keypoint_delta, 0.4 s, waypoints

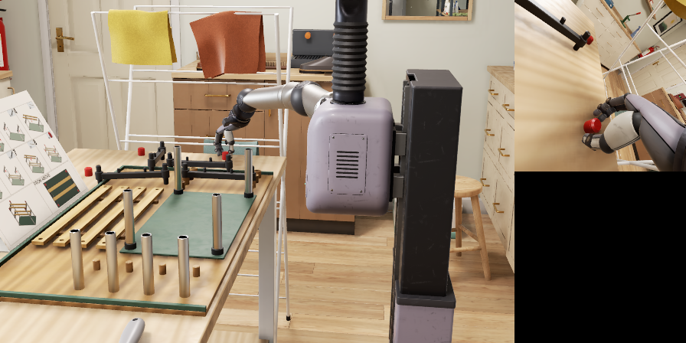R -98 536 2096, 0 100 0, -65 0 76, 32, tips 13 17 105, 20 61 105, 5 62 105, -8 33 55. Base. Camera 556, 0 27 96, 100 0 0

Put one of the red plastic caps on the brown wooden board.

R500500500492500509507500491t500506500i500495500m500493500r500500499 B500500500
